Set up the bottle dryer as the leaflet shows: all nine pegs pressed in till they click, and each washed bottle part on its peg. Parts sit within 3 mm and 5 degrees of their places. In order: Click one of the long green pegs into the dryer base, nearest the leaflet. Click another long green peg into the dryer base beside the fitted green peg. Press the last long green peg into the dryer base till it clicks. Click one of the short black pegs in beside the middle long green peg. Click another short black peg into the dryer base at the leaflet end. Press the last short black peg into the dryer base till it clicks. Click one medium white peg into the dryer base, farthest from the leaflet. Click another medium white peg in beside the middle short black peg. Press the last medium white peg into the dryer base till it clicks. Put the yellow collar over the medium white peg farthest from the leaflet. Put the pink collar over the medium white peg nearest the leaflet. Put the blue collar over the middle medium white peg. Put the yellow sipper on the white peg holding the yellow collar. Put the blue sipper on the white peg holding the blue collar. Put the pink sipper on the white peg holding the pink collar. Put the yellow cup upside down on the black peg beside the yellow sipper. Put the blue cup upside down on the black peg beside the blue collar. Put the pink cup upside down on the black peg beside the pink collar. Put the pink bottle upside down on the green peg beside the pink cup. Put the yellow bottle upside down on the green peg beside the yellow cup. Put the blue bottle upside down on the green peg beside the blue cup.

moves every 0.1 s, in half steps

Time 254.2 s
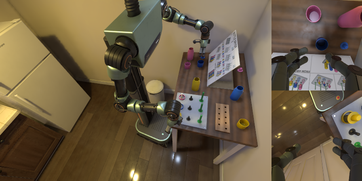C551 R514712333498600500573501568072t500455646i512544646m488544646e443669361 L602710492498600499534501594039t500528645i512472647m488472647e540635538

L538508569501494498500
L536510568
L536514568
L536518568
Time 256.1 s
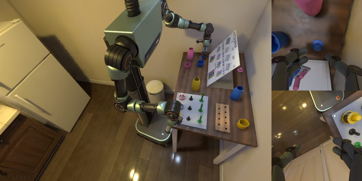C551 R514712333498600500573501568072t500455646i512544646m488544646e443669361 L619733521499600500532501595039t500528645i512472647m488472647e545644528

L498494499
hold
hold
hold
L497504501
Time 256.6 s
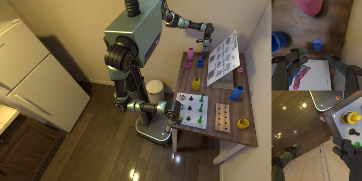C551 R514712333498600500573501568072t500455646i512544646m488544646e443669361 L619733521499600500532501595039t500528645i512472647m488472647e545643528

L496510503
L496516505
L495520506
L496528505
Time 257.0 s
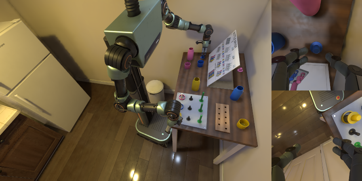C551 R514712333498600500573501568072t500455646i512544646m488544646e443669361 L618737523499600500532501595039t500528645i512472647m488472647e545645526

L496534503500500500500
L497532501
L496526498
L496518498
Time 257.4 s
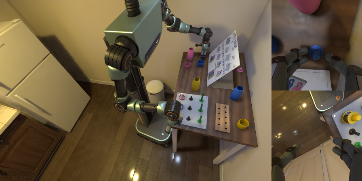C551 R514712333498600500573501568072t500455646i512544646m488544646e443669361 L618744523498600499532501595039t500528645i512472647m488472647e547649521

L496510498500500500500
L496504498
hold
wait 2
Lt500496500i500505500m500505500
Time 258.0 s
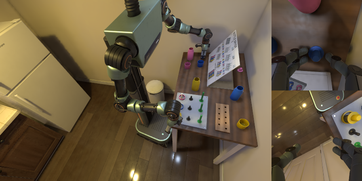C551 R514712333498600500573501568072t500455646i512544646m488544646e443669361 L618746523498600499532501595039t500528645i512472647m488472647e548650519

hold
Lt500496500i500505500m500505500
Lt500496500i500505500m500505500
Lt500496500i500505500m500505500
